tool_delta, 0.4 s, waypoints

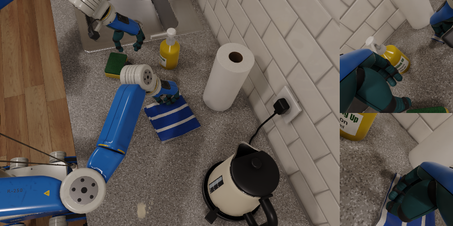R 33 811 479, -6 100 -2, 94 6 34, 5, tips 16 39 122, 21 57 124, 4 60 125. L -92 701 618, -4 100 -2, -96 -4 -28, 34, tips 15 -22 124, 21 -71 125, 4 -72 125. Base. Camera 829, 6 88 47, 100 -7 0

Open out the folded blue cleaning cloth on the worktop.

R500497487500500498529t499483502i500514501m500512500 L500500500500500500499t500500500i500500500m500500500 B500500500
